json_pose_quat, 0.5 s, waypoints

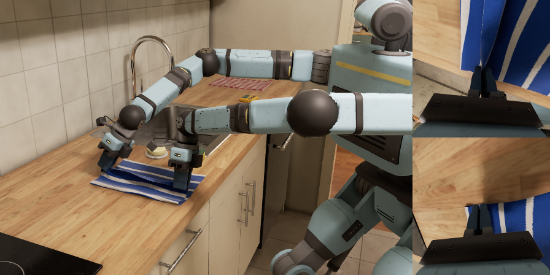R 820 -309 953, 51 -12 -85, -69 -66 -32, 2. L 639 -116 946, 23 22 -95, -68 -66 -32, 6. Camera 956 845 1485, -35 -86 -37, -93 37 1
{"right": {"position": [0.820, -0.309, 0.953], "rotation": [0.058, -0.871, 0.411, -0.263], "gripper": 0.002}, "left": {"position": [0.639, -0.116, 0.946], "rotation": [0.148, -0.908, 0.387, -0.062], "gripper": 0.006}}

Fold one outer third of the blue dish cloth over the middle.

{"right": {"position": [0.817, -0.312, 0.942], "rotation": [0.071, -0.868, 0.414, -0.265], "gripper": 0.000}, "left": {"position": [0.636, -0.120, 0.936], "rotation": [0.158, -0.906, 0.387, -0.068], "gripper": 0.000}}
